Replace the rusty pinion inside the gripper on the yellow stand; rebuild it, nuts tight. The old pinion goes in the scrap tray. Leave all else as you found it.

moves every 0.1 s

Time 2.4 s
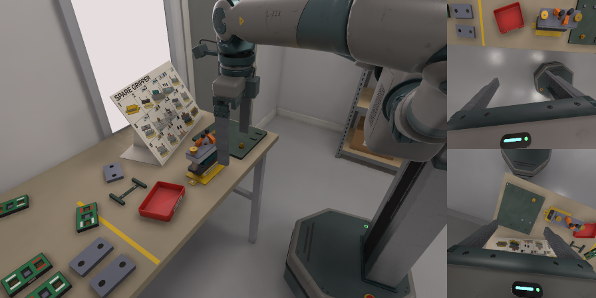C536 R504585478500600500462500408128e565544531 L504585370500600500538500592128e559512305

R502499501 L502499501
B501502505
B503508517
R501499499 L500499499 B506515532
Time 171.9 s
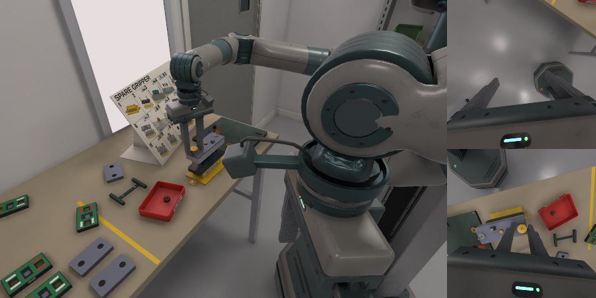C536 R474620413500600500422500437034e514559488 L522585290500600500497500600128e599512253

R501499501500431500500
R501499501500431500500
R501499501500431500500
R501499501500431500500e499502498
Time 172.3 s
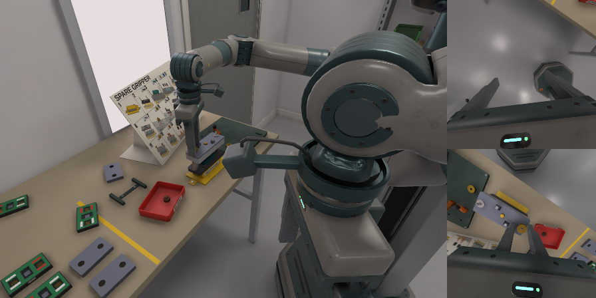C536 R474620413500600500490500401034e513561488 L522585290500600500497500600128e599512253

R501500501500431500500
R501500501500434500500
R501500501500452500500
hold
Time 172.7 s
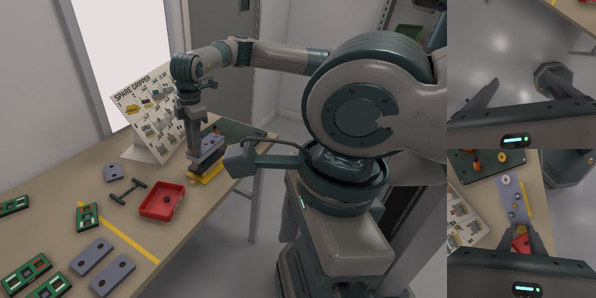C536 R474620413500600500551500414034e513561488 L522585290500600500497500600128e599512253

hold
hold
hold
hold
R501499501500500500466
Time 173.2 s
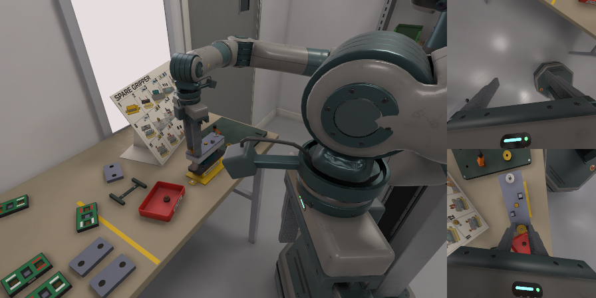C536 R474620413500600500558500418034e513562488 L522585290500600500497500600128e599512253

hold
hold
hold
R501499501500512500500
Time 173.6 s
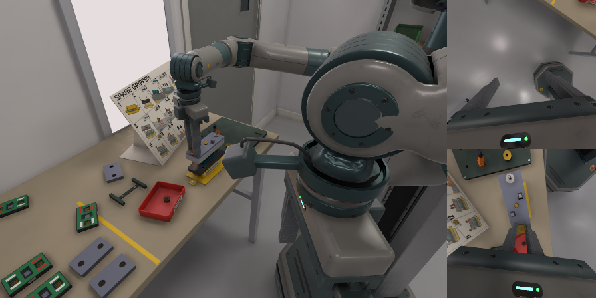C536 R474620413500600500558500418023e513562488 L522585290500600500497500600128e599512253

R501499501500534500500
R501499501500554500500
R501499501500566500500
R501499501500570500500
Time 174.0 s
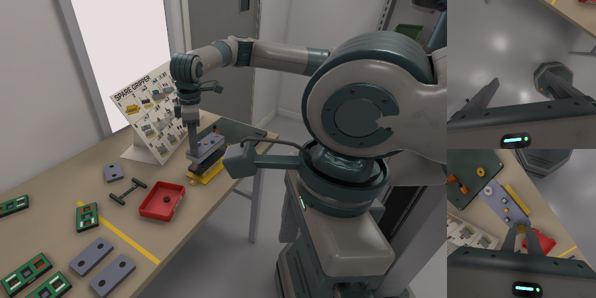C536 R474620413500600500503500400023e513561488 L522585290500600500497500600128e599512253

R501499502500571500500e500493498
R501499502500571500500
R501499502500571500500
R501499502500571500500
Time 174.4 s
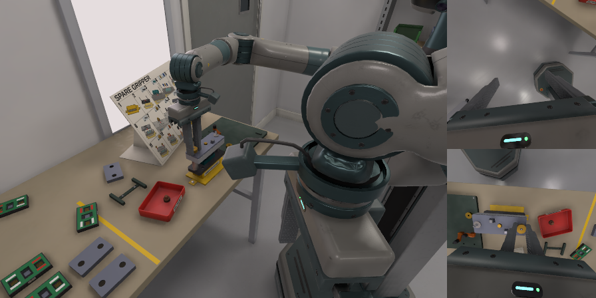C536 R474620412500600500437500422023e513559488 L522585290500600500497500600128e599512253

R501499502500572500500
R502499502500572500500
R502499502500572500500
R502499503500571500500
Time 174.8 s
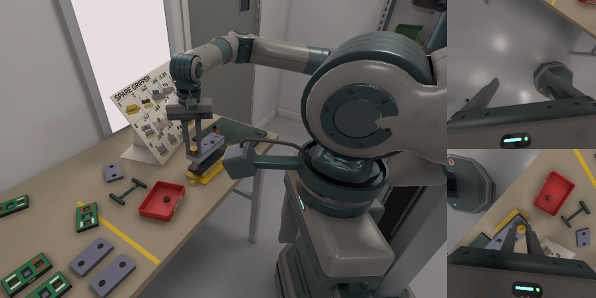C536 R474620412500600500400500503023e514558488 L522585290500600500497500600128e599512253

R502499503500571500500
R502499503500571500500
R503499503500571500500e500492497
R503499503500572500500
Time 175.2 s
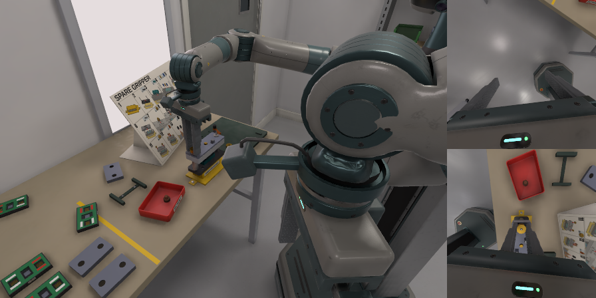C536 R473620412500600500434500575023e514556488 L522585290500600500497500600128e599512253

R503499502500572500500
R503499502500571499500
R503499502500571499500
R503499502500571499500
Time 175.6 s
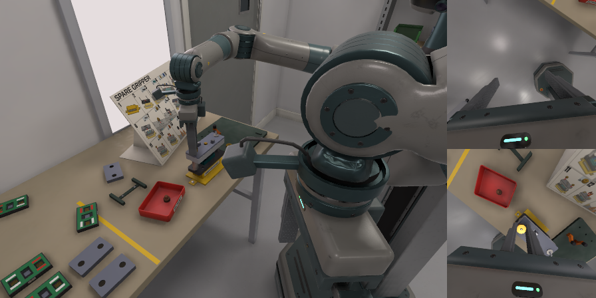C536 R473620413499600500499500600023e514554488 L522585290500600500497500600128e599512253

R503499502500571499500
R503499502500571499500e501491497
R503499501500571500500
R503499501500572500500
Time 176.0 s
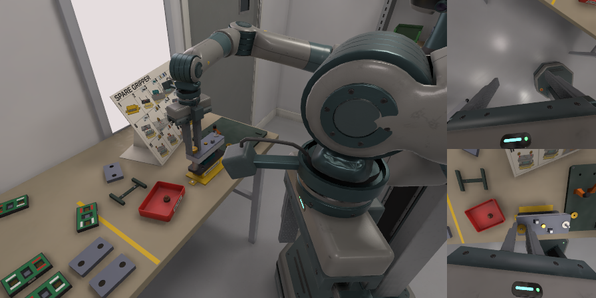C536 R474620413500600500579500562023e515551488 L522585290500600500497500600128e599512253

R503499501500572500500
R503499501500565500500
R502499501500552500500
R502499501500536500500
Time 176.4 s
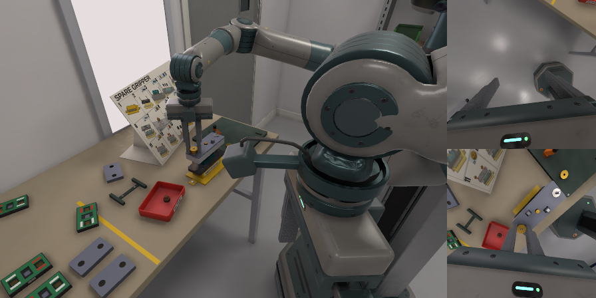C536 R474620413500600500600500496023e515548487 L522585290500600500497500600128e599512253

R502499501500523500500
R502499501500513500514
R502499501500507500511
hold
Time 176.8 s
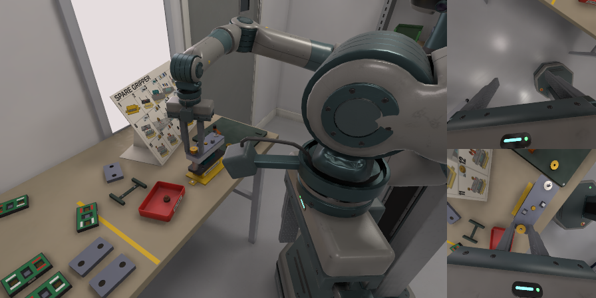C536 R474620413500600500598500481035e515547487 L522585290500600500497500600128e599512253

hold
R500499501500488500500
R501499501500467500500
R501499501500447500500
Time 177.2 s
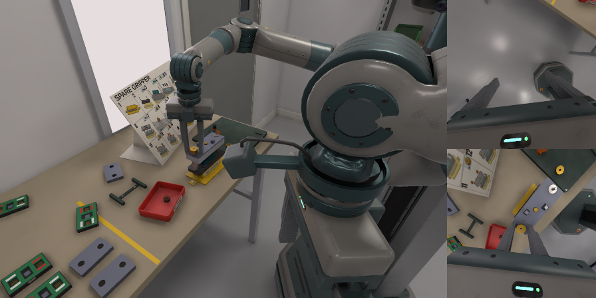C536 R474620413500600500600500500034e515548487 L522585290500600500497500600128e599512253

R501499501500436500500
R501499501500432500500
R501499501500431500500
R501500501500431500500e498508499
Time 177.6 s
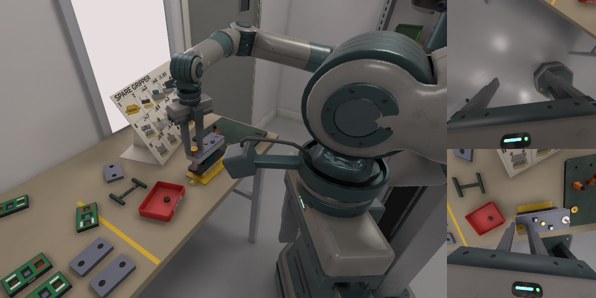C536 R474620413500600500572500569034e515551488 L522585290500600500497500600128e599512253

R501499501500431500500
R501499501500431500500
R501499501500431500500
R501500501500431500500
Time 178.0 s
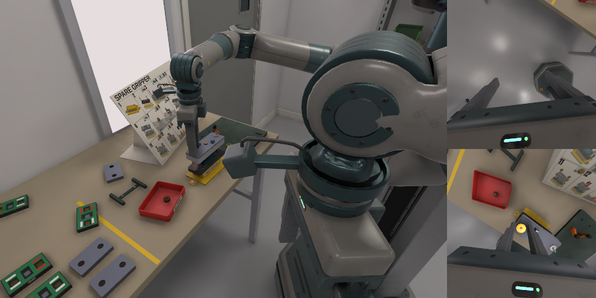C536 R474620413500600500501500600034e514553488 L522585290500600500497500600128e599512253

R501499501500431500500
R501499501500431500500
R501499501500431500500
R501500501500431500500
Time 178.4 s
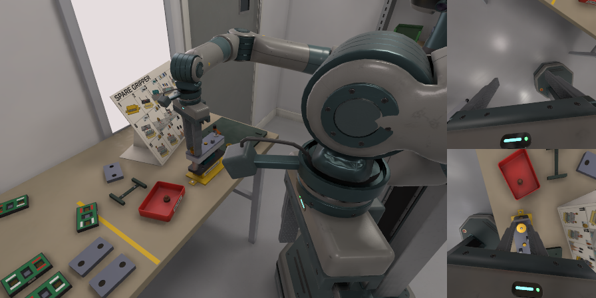C536 R474620413500600500430499571034e514556488 L522585290500600500497500600128e599512253

R501500501500431500500e499505499
R501499500500431499500
R501498501500431500500
R501499500500431500500
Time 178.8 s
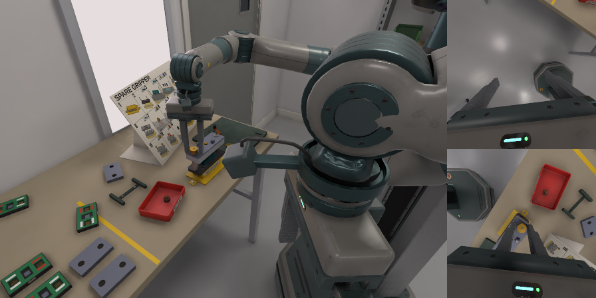C536 R474620413500600500400500500034e514557488 L522585290500600500497500600128e599512253

R501499501500431500500
R501500501500431500500
R501499501500431500500
R501499501500431500500
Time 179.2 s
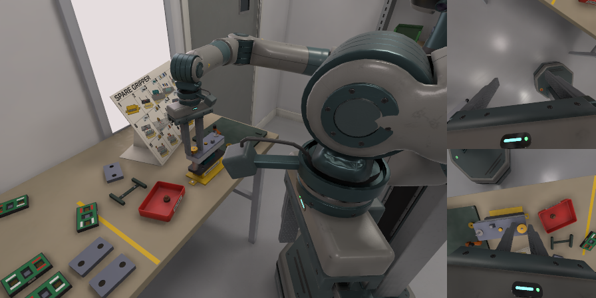C536 R474620413500600500429500429034e513560488 L522585290500600500497500600128e599512253

R501499501500431500500
R501499501500431500500
R501499501500431500500
R501499501500431500500e499501497
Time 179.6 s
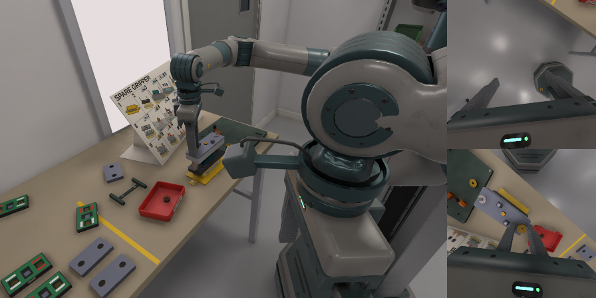C536 R474620413500600500500500400034e513561488 L522585290500600500497500600128e599512253

R501499501500431500500
R501499501500443500500
R502499501501464500500
hold
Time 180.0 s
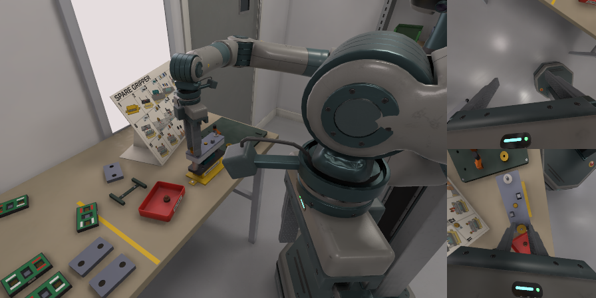C536 R474620413500600500556500417034e513562488 L522585290500600500497500600128e599512253

R501499501
R501499501500499500500
hold
hold
R500499501499498500496
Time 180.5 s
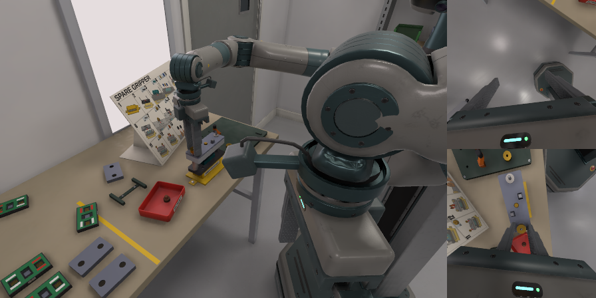C536 R474620413500600500558500419032e513561488 L522585290500600500497500600128e599512253

R500499501499497501466
R500498501500497501500
hold
R501498501500499500500
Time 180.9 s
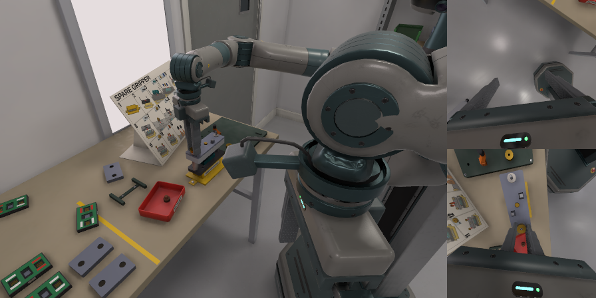C536 R474620413500600500560500420023e513562488 L522585290500600500497500600128e599512253

R501498501500503500500
R501498501500521500500
R501498501500542500500
R501498501500557500500
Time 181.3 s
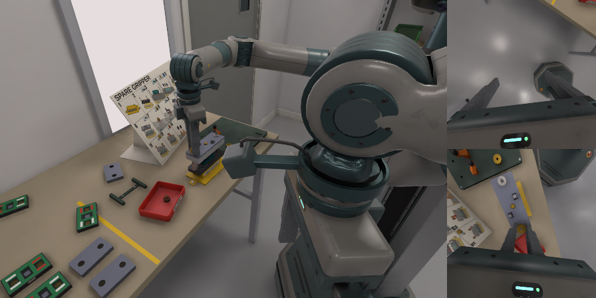C536 R474620413500600500544500410023e513561488 L522585290500600500497500600128e599512253

R501498501500564500500
R501498501500566500500
R501498501500567500500
R501498501500567500500
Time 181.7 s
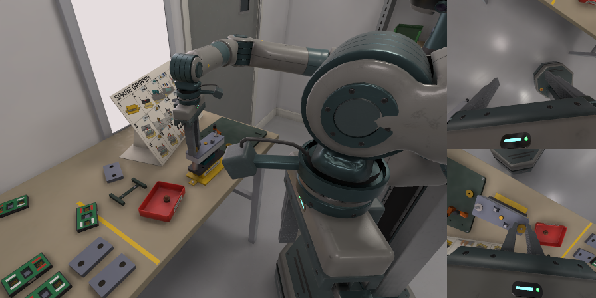C536 R474620413500600500472500404023e513561488 L522585290500600500497500600128e599512253

R501498501500567500500e500494498
R501498502500567500500
R501498502500567500500
R501498502500567500500
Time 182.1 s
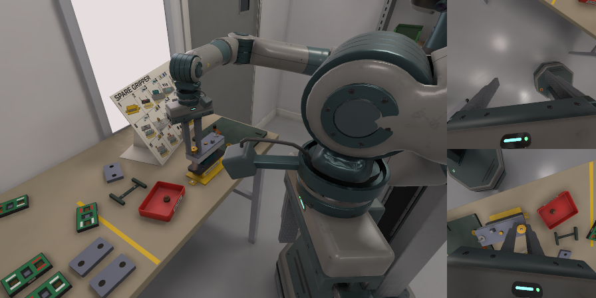C536 R474620412500600500413500450023e513559488 L522585290500600500497500600128e599512253

R502498502501567500500
R502498502501567500500
R502498502501566500500
R502498502500566500500e500493497
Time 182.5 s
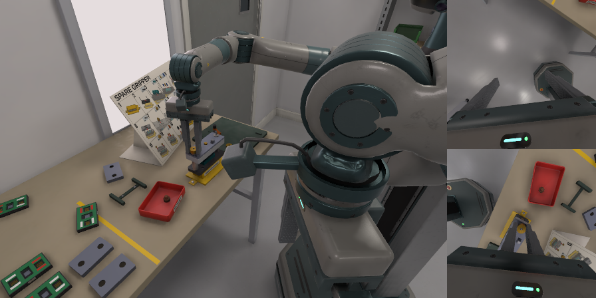C536 R474620412500600500406500533023e514558488 L522585290500600500497500600128e599512253

R502498502500567500500
R502498502500567500500
R502498502500567500500
R503498502500567500500
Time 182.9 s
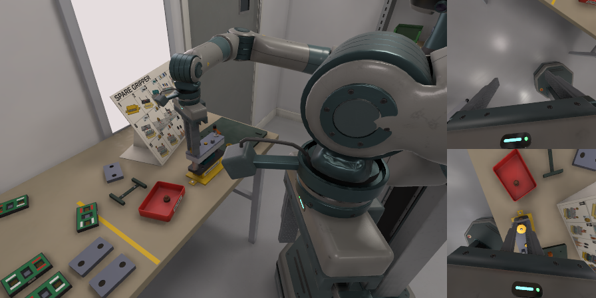C536 R473620413500600500454500589023e514555488 L522585290500600500497500600128e599512253

R503498502500567500500
R503498502500567500500
R503499502500565499500
R503499501500556499500e500493496
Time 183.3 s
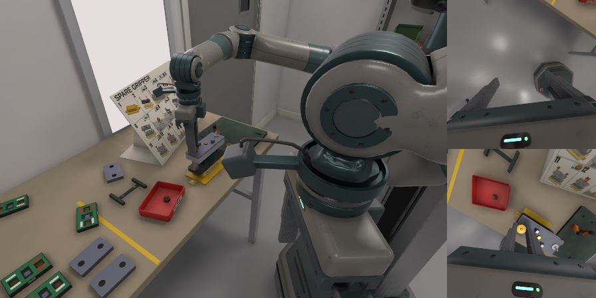C536 R474620413500600500526500596023e514554488 L522585290500600500497500600128e599512253

R503499501500544499500
R503498501500531500500
R503498501500520500500
R502498501500512500500
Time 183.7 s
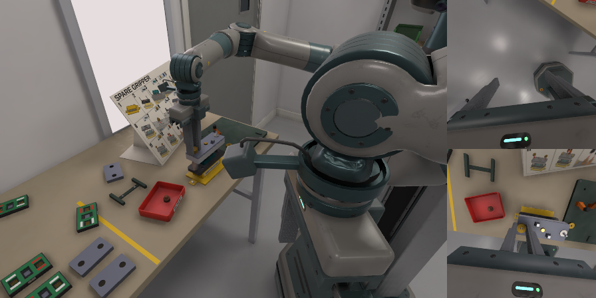C536 R474620413500600500556500583024e515552488 L522585290500600500497500600128e599512253

hold
hold
hold
hold
R502498502500513500500
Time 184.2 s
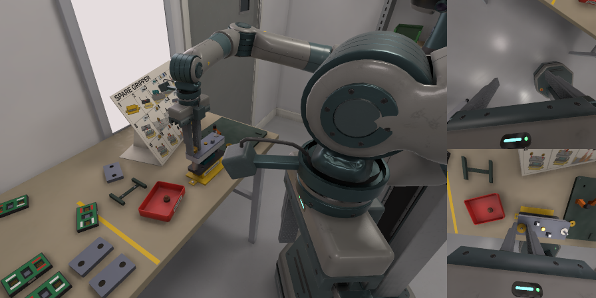C536 R474620413500600500559500581024e515551488 L522585290500600500497500600128e599512253

R502498502500522500500
R502498502500522500500
R501498502
hold
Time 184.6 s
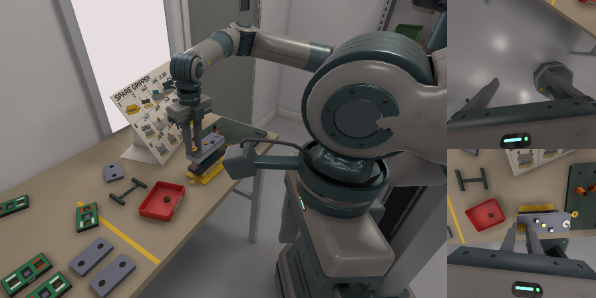C536 R474620412500600500573500568025e515551488 L522585290500600500497500600128e599512253

hold
hold
R501498502500513500500
R501498502500522500500
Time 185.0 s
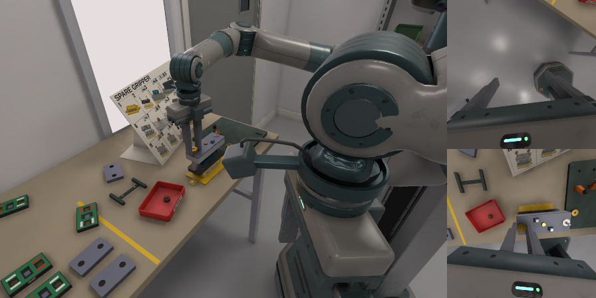C536 R474620412500600500576500565025e515551488 L522585290500600500497500600128e599512253

R501498502500522500500
hold
R502499502
hold
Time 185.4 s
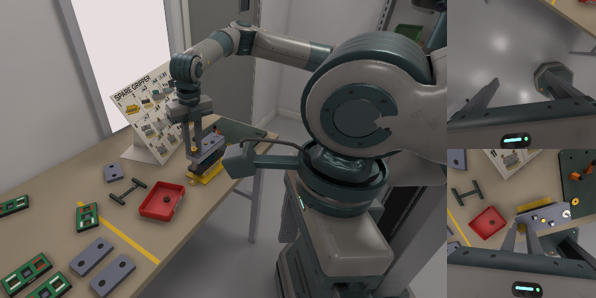C536 R474620413500600500587500550024e515550488 L522585290500600500497500600128e599512253

hold
hold
R502499502500512500500
R502499502500521500500
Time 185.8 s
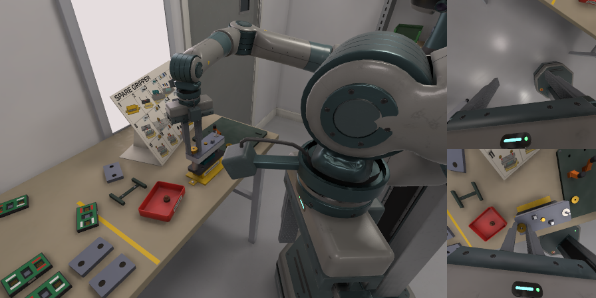C536 R474620412500600500590500544024e515550488 L522585290500600500497500600128e599512253

R502499502500521500500
hold
hold
hold
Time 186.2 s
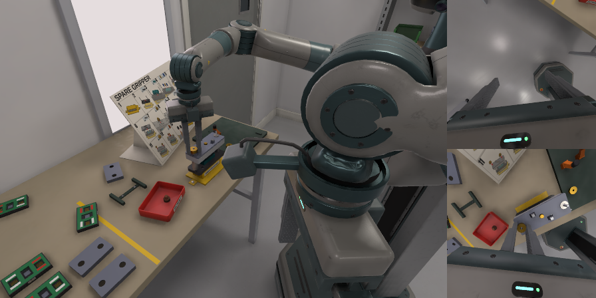C536 R474620412500600499595501532023e515550488 L522585290500600500497500600128e599512253

hold
R502499502500502499514
R502499502500502499513
hold
R501499501500501500500
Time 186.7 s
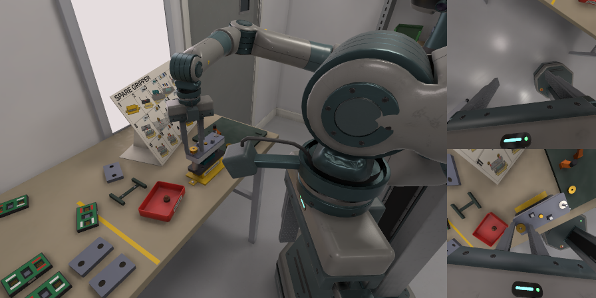C536 R474620413500600500595500530036e515550488 L523585290500600500497500600128e599512253

hold
hold
hold
R501496501
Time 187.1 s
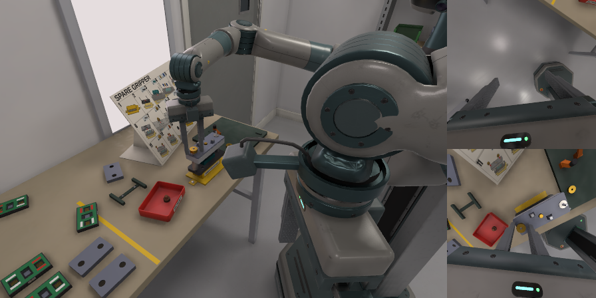C536 R474620413500600500595500530036e515550488 L522585290500600500497500600128e599512253

R501492501
R501488501
R502485502500498500500
R506481508500488500500
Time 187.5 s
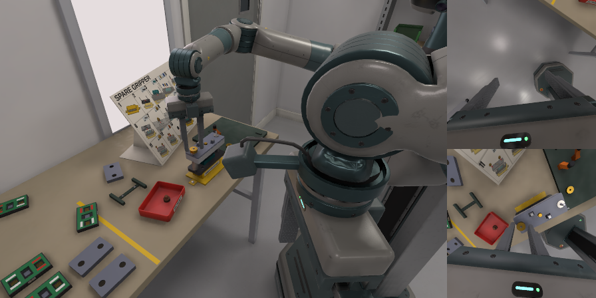C536 R474616413500600500595500531036e515548488 L522585290500600500497500600128e599512253

R511479516500475500500
R520482530500459500500
R528488542500445500500
R534495551500437500500e520505552
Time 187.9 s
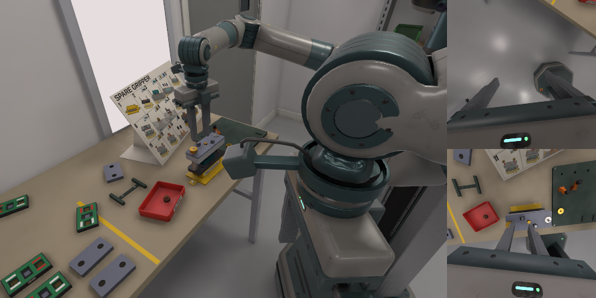C536 R480611423500600500570500571036e518547496 L522585290500600500497500600128e599512253

R536498554500433500500
R537500554500433500500
R537503553500432499500
R534515548501432499500
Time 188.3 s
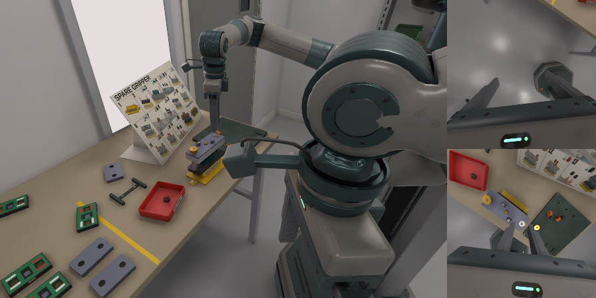C536 R492612440499600500501500600036e527550515 L523585290500600500497500600128e599512253

R529529543501432499500
R524542535501432499500e519532534
R520550529500432499500e517533528
R517552524500432499500e515531523
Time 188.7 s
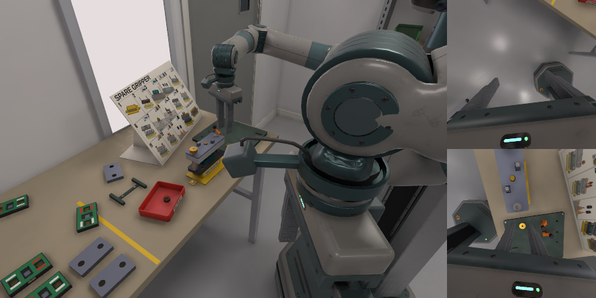C536 R500625451500600500430500572036e534559528 L522585290500600500497500600128e599512253

R515550520500434500500e513531518
R511542515500442500500e510524513
R508533510500454500500
R504520506500471500500
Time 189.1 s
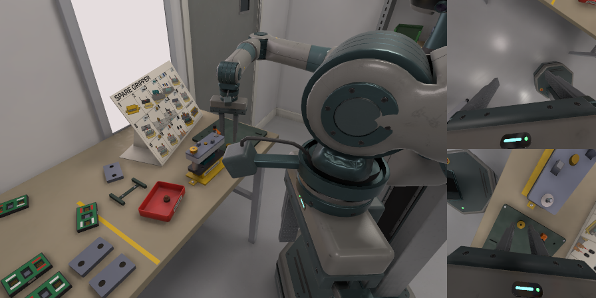C536 R503639456500600500401500516036e538568533 L522585290500600500497500600128e599512253

R503509503500485500500
hold
hold
hold
hold
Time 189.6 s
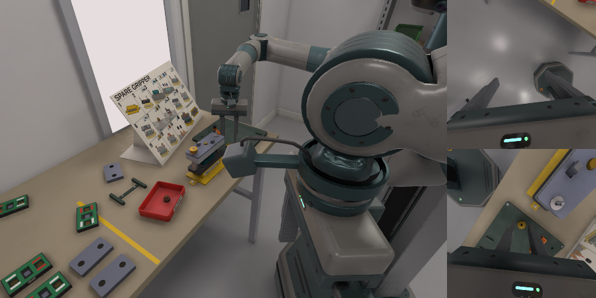C536 R503641457500600500400500508036e539569534 L522585290500600500497500600128e599512253

R501506500
R501513499
R501516499
R501515500
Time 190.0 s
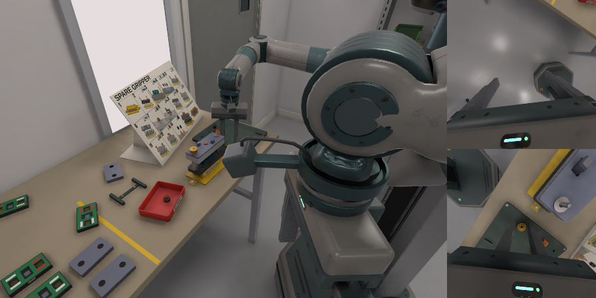C536 R503645456500600500400500508036e538571533 L522585290500600500497500600128e599512253

R500510500
R501507501
hold
hold
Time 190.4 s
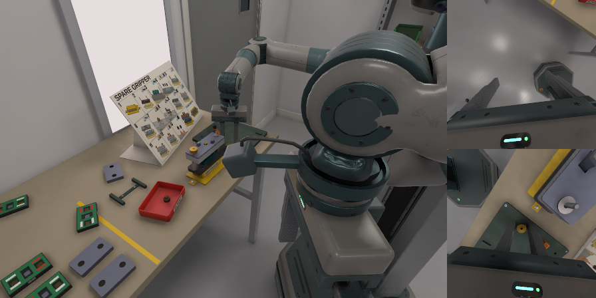C536 R503647456500600500400500508036e538573533 L522585290500600500497500600128e599512253

R501500500
R501500500500500500464
hold
hold
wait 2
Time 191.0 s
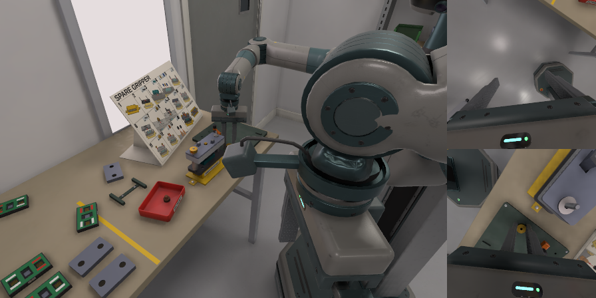C536 R503647456500600500400500508023e538573533 L522585290500600500497500600128e599512253

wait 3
R500496500
R500493500
R500490500
R501488501500498500500
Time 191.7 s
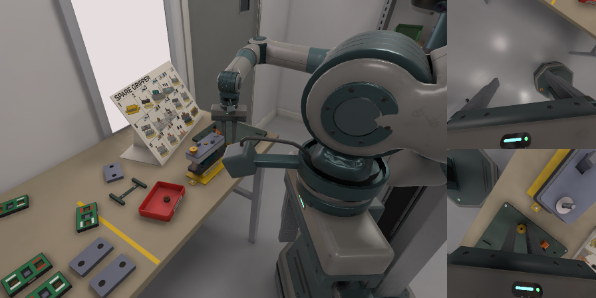C536 R503646456500600500400500508023e538572533 L522585290500600500497500600128e599512253

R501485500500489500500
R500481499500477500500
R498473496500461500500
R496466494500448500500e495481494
